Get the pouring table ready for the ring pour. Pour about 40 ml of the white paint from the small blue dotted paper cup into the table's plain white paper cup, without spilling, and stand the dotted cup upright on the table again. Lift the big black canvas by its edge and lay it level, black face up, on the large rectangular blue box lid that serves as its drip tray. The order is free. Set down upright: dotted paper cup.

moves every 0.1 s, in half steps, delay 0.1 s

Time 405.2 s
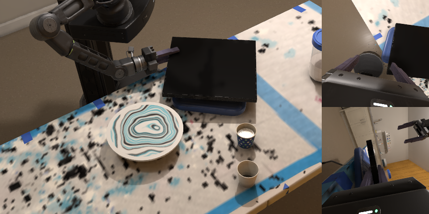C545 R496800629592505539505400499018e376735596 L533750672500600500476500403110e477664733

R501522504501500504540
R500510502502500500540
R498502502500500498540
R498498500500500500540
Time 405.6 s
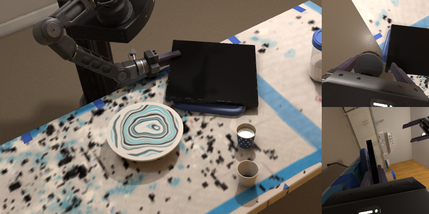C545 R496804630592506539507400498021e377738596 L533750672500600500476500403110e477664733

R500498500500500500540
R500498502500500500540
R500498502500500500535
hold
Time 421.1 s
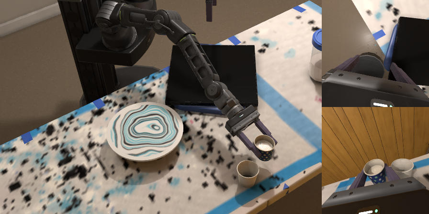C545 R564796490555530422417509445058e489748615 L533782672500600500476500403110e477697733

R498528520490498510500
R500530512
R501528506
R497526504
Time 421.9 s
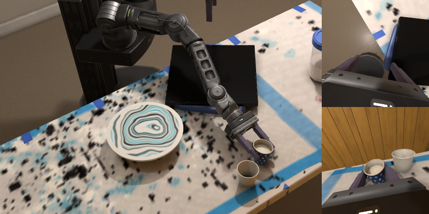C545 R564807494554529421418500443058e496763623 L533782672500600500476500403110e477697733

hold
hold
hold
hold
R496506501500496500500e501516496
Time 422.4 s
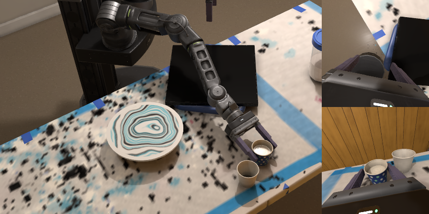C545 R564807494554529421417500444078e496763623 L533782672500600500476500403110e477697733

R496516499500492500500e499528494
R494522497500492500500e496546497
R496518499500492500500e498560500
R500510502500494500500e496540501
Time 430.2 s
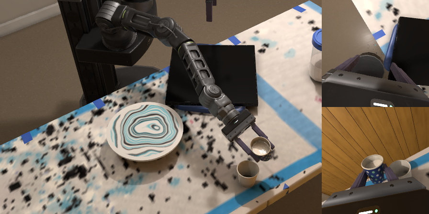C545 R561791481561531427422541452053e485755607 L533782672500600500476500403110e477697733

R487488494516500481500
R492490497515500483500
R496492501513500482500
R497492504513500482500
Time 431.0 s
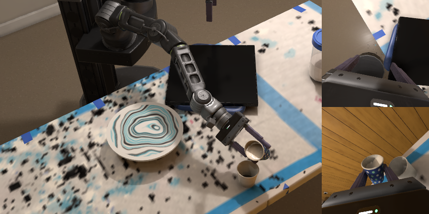C545 R559789479569528433438570464053e480754602 L533782672500600500476500403110e477697733

R499494504511498486500e495510493
R499494504511498486500
R498496502508500487500
R497494504506500491500
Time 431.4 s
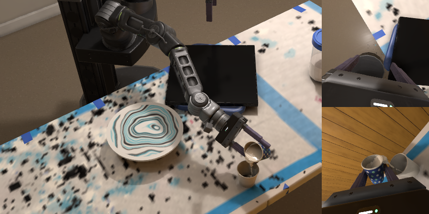C545 R559789479572526436445578469053e479755601 L533782672500600500476500403110e477696733

R497494504503500496500
R499496504
hold
hold
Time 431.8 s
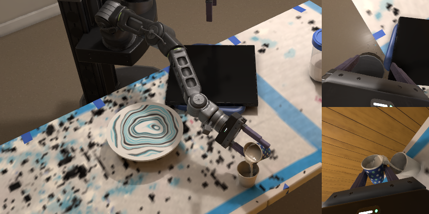C545 R559789479573525437448581472053e479754600 L533782672500600500476500403110e477696733

hold
hold
hold
hold
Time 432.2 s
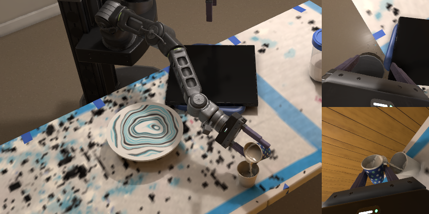C545 R559789479573525437448581472053e479754600 L533782672500600500476500403110e477696733

hold
hold
hold
hold
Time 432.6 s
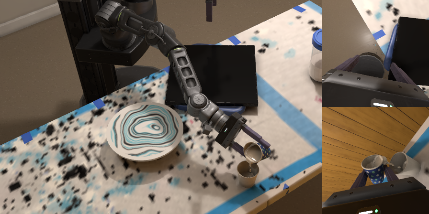C545 R559789479573525437448581472053e479754600 L533782672500600500476500403110e477696733

hold
hold
hold
hold
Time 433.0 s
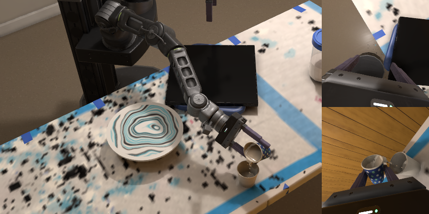C545 R559789479573525437448581472053e479754600 L533782672500600500476500403110e477696733

hold
hold
R498496502497500504500
R498496502492500509500
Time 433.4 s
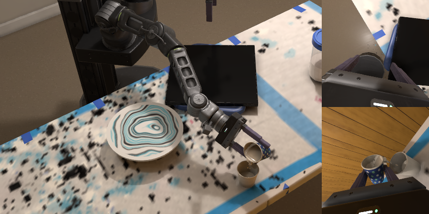C545 R559789479573525436448580472053e479754600 L533782672500600500476500403110e477696733

R497496504487500514500
R497498504484500519500
R496500501479502525500
R498502502479502527500
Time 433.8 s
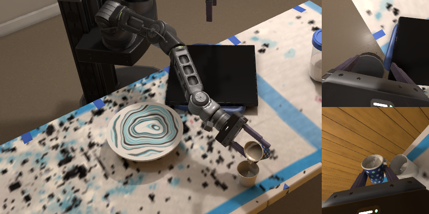C545 R558789479570528434438570464053e481754602 L533782672500600500476500403110e477696733

R499502504479500527500
R501502506477500526500
R508504512477500526500
R513508517479500527500e522516524
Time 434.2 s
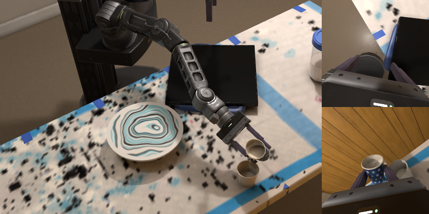C545 R559791480563530429425549454053e484754606 L533782672500600500476500403110e477696733

R517510519479500527500
R519508518477500524500
R519508518479500525500
R517506517482502521500
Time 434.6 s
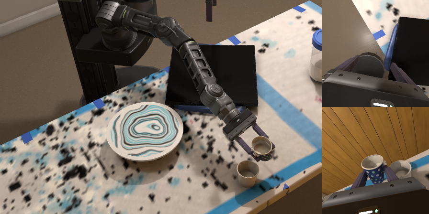C545 R563793483557531424418525448053e488758611 L533782672500600500476500403110e477697733

R512504514485502516500
R506502511490500510500
hold
R498496502
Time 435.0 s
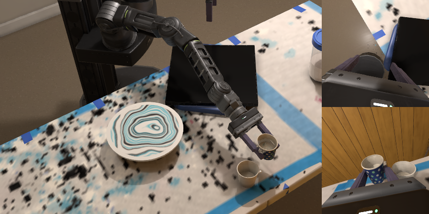C545 R566795485554530421416511447053e490760613 L533782672500600500476500403110e477697733

R498496502500500500500
hold
hold
hold
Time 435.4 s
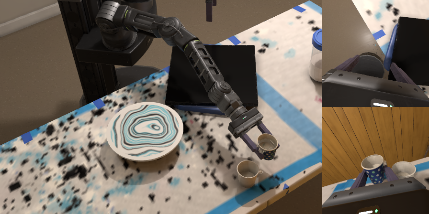C545 R566795485553530421416510447053e490759613 L533782672500600500476500403110e477697733

hold
hold
hold
hold
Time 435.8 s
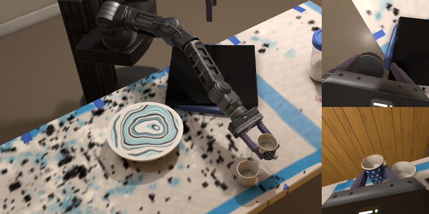C545 R566795485553530421416511447053e490759613 L533782672500600500476500403110e477697733

hold
R493502515500496502500
R489506528498490502500
R484506544495486503500
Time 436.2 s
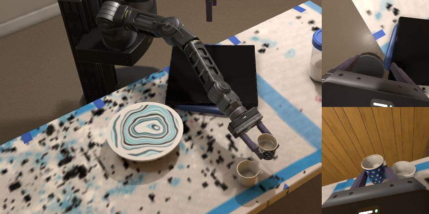C545 R565795486554530422416510446053e491760615 L533782672500600500476500403110e477697733

R479508557495482503500e531520561
R473510568495476503500
R470514574493474505500
R468520575493474505500
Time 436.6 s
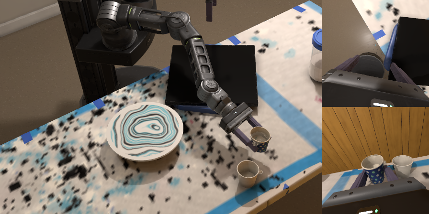C545 R560798500566529430426505433053e499763631 L533782672500600500476500403110e477697733

R471524570495474505500e509502530
R478530551497480504500e502480509 Le500500498
R486534530498488502500e496466491
R493536515e491464480
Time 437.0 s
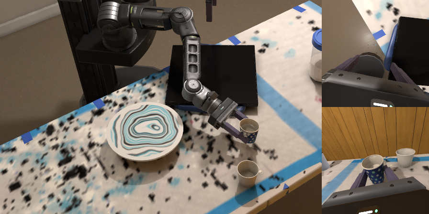C545 R555804513575529440438500422053e500760634 L533782672500600500476500403110e477696733

R497536508e490472476
R499526504e490478476
R499520504502500502531e490476478
hold
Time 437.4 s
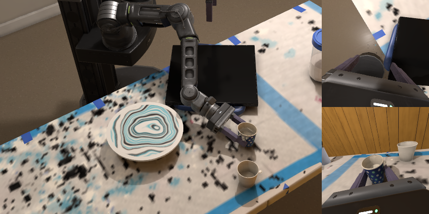C545 R555811514576529441439500421053e498755630 L533782672500600500476500403110e477697733

R498500502
hold
hold
hold
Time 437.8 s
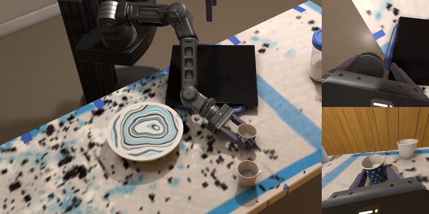C545 R554812514575530441439500421067e498754629 L533782672500600500476500403110e477697733

hold
hold
hold
hold
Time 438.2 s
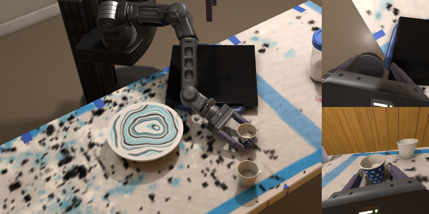C545 R554812514575530441439500421084e498754629 L533782672500600500476500403110e477697733

R488492512
R473486524
R460476531
R451468536500498500503
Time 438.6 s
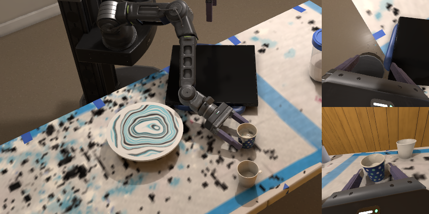C545 R551811517575530441438500421084e498750633 L533782672500600500476500403110e477697733

R453454536e498460532
R457444533500500500504e496460534
R469450525
R481464517
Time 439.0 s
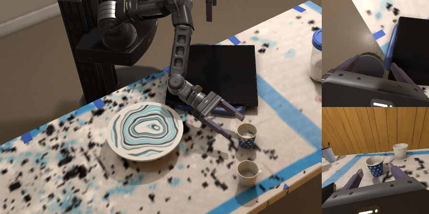C545 R541801524575530441439500421088e497741639 L533782672500600500476500403110e477697733

R492478509
hold
R500496502
hold
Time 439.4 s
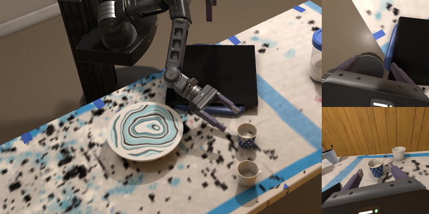C545 R540798526575530441439500421088e497739640 L533782672500600500476500403110e477697733

hold
hold
hold
hold
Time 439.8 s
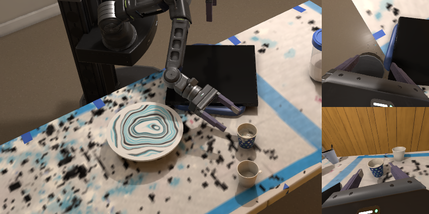C545 R540798526575530442439500421088e497739640 L533782672500600500476500403110e477697733

hold
hold
hold
hold
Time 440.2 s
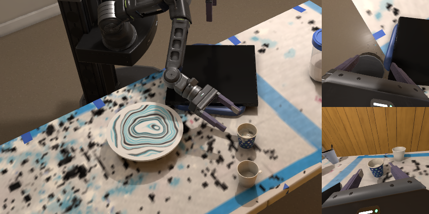C545 R540798526575530442439500421088e497739640 L533782672500600500476500403110e477697733

hold
hold
hold
hold
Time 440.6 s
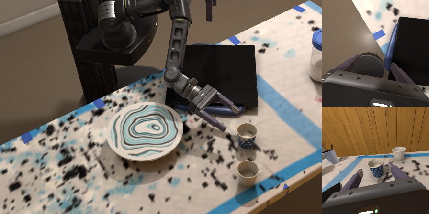C545 R540798526575530442439500421088e497739640 L533782672500600500476500403110e477697733

hold
